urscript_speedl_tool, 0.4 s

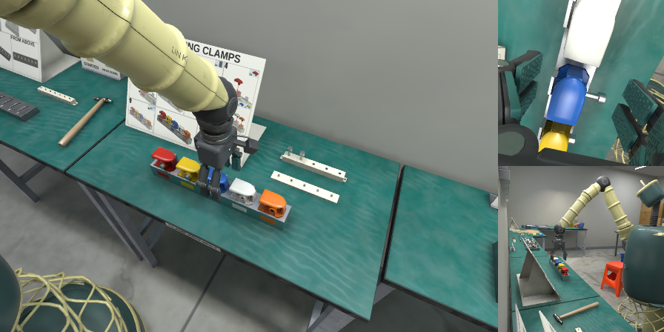R -61 544 411, 0 100 0, -43 0 -90, 86. Base. Camera 637, 1 77 64, 100 -1 0

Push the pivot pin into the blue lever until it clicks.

speedl(in_tool([-0.004, 0.001, 0.053, 0.00, 0.00, 0.02]), a=5)
rq_move(79)
set_base([0.000, 0.000, 0.000])
